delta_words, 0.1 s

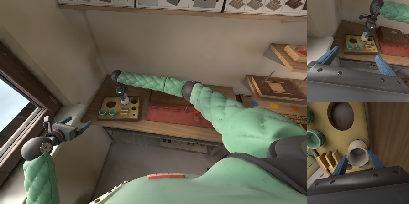R -240 764 647, 0 100 0, 2 0 100, 61. L -392 580 318, 19 50 84, 98 0 -22, 110. Base. Head -13 52. Camera 866, 0 79 61, 100 0 0

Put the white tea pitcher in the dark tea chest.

R down 3 close 5 L right 0 E501500
